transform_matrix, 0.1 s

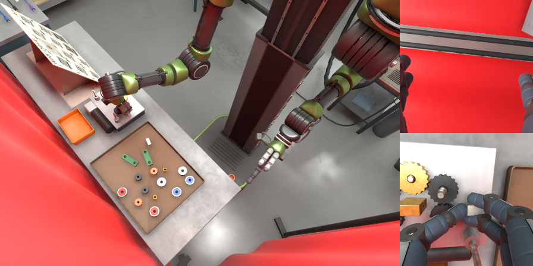R 459 -365 923, -14 12 -98, -4 99 13, 0, tips 0 -6 142, 12 10 146, -12 0 142. L 359 216 1071, 100 0 7, 7 0 -100, 126, tips 0 75 145, 12 -74 147, -12 -74 147. Base. Camera 694 193 1857, -36 -24 -90, -67 74 7
right matrix: -0.989 -0.043 -0.142 0.459 -0.061 0.990 0.125 -0.365 0.135 0.132 -0.982 0.923; gripper: 0.000; thumb: 0.000 -0.006 0.142; index: 0.012 0.010 0.146; middle: -0.012 0.000 0.142
left matrix: 0.002 0.072 0.997 0.359 -1.000 -0.001 0.002 0.216 0.001 -0.997 0.072 1.071; gripper: 0.126; thumb: 0.000 0.075 0.145; index: 0.012 -0.074 0.147; middle: -0.012 -0.074 0.147
base: 0.000 0.000 0.000

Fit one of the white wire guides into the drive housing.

right matrix: -0.989 -0.042 -0.144 0.457 -0.060 0.990 0.125 -0.365 0.138 0.132 -0.982 0.912; thumb: 0.000 0.004 0.137; index: 0.012 -0.003 0.140; middle: -0.012 -0.004 0.141
left matrix: 0.002 0.073 0.997 0.359 -1.000 -0.002 0.002 0.216 0.002 -0.997 0.073 1.071
